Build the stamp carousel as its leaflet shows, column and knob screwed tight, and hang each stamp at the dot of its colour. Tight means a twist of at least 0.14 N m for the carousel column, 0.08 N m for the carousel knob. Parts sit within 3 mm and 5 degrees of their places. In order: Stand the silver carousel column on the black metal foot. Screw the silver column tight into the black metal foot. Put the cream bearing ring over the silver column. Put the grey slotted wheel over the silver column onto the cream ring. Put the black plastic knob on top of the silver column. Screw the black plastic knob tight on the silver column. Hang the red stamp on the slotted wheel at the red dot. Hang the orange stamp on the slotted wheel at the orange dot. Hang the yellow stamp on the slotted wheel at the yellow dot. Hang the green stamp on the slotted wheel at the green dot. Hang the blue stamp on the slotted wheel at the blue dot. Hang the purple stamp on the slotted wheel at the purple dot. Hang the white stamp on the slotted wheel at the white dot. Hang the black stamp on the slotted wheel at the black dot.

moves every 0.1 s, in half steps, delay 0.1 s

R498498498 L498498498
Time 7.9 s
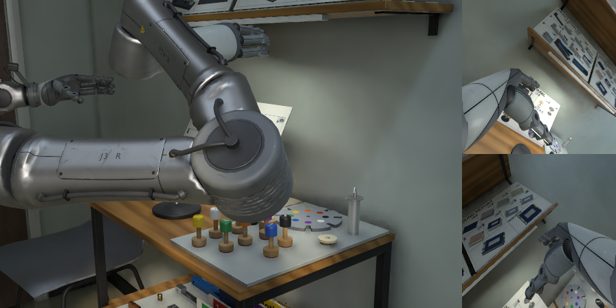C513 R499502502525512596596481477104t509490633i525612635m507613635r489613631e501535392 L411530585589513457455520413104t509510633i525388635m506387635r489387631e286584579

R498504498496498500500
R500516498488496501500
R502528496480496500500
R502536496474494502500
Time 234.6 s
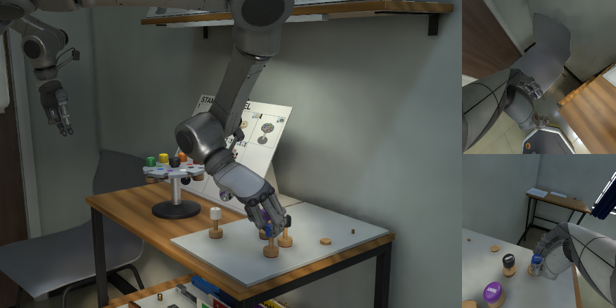C513 R517590493536592516556493417019t516533634i526567636m507567636r489543571e509480463 L382560612537586463537451421049t513482634i526416636m507416636r489457572e302457623

Rt500507497i499499498m500499498r500500498
Rt501513495i499497498m499497497r500500497
Rt501512497r500500497
R500494498t500510498i499494499m500495499r500500497
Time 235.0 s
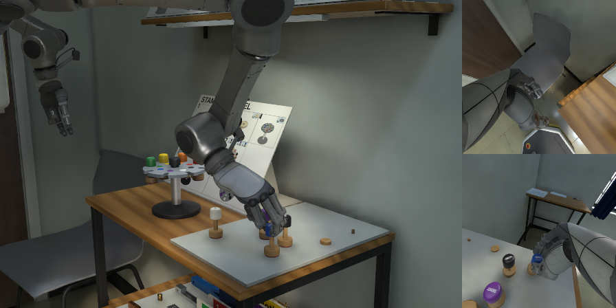C513 R517591493536592516556493417017t516535633i526568635m506569634r489544568e509480463 L382560612537586463537451421049t513482634i526416636m507416636r489457572e302457623

R500468498500500502500t500509497m500494498r500500497
R498440500500500504500t500510497i499493498r500500497
R487420511497496506500t500511497i499493498m500493498r500501497
R470416523495492506500t500511497m500494498r500501497
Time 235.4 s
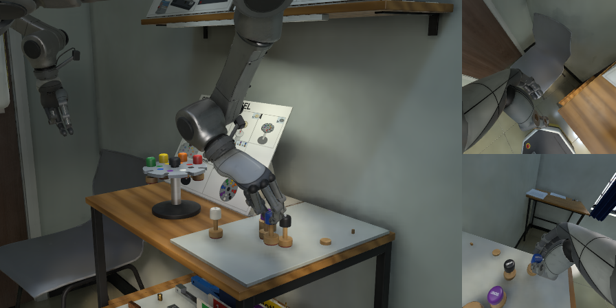C513 R516580494533593516557494418017t516535633i526567635m507568635r489544565e509471460 L382560612537586463537451421049t513482634i526416636m507416636r489457572e302457623

R448438541498484504500t500512497r500501497
R428468558498478502500t500512497r500501497e486486563
R418490565498474502500t500512497e480506583
R414498566500474500500t500512497r500501499e476514588
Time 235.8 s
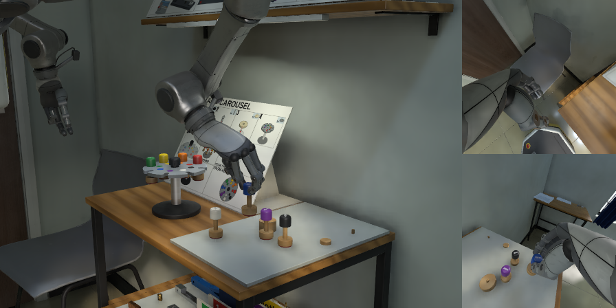C513 R505571504530594518567493426017t516534634i526567635m507568635r489545561e508466466 L382560612537586463537451421049t513482634i526416636m507416636r489457572e302457623

R414502564502474500500t500512496r500501499
R416502561500474500500t500512496
R414502558500474500500t500512496
R414500560500474500500t500512497
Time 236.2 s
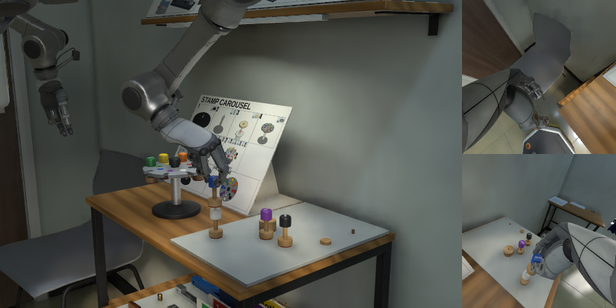C513 R486572518526594523580493440017t516534634i526567635m507568635r489546560e502469484 L382560612537586463537451421049t513482634i526416636m507416636r489457572e302456623

R416500563500474500500t500512497
R416498565502474502500t500512497
R416498563502474502500t500512496
R416500561502474500500t500512496
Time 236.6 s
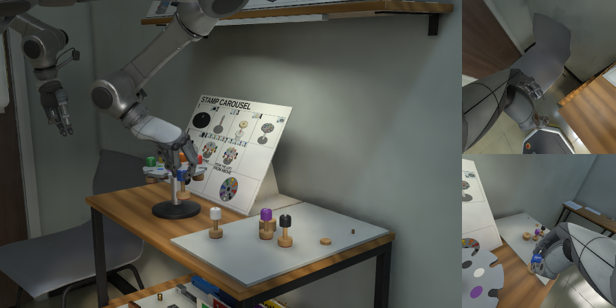C513 R466572534520594528591493458017t516534634i526567635m507568635r489546560e490474505 L382560612537586463537451421049t513482634i526416636m507416636r489457572e302457623

R418502561500474500500t500512496
R422500559500476500500t500512497
R431498552502478500500t500512497
R440498543502480500500t499512497
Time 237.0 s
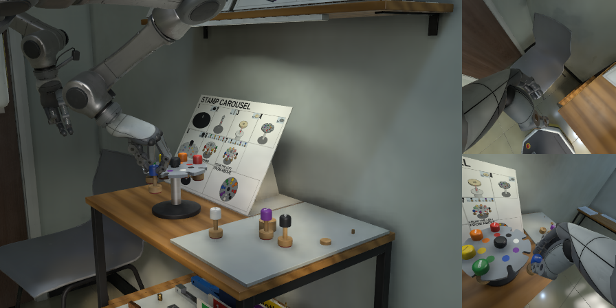C513 R451572546516594530596493473017t516534634i526567635m507568635r489546560e480476515 L382560612537586463537451421049t513482634i526416636m507416636r489457572e302457623

R455498532502484500500t499512496
R468498523502490502500t499512496
R481498512500494502500t499512496
R492498503t499512496
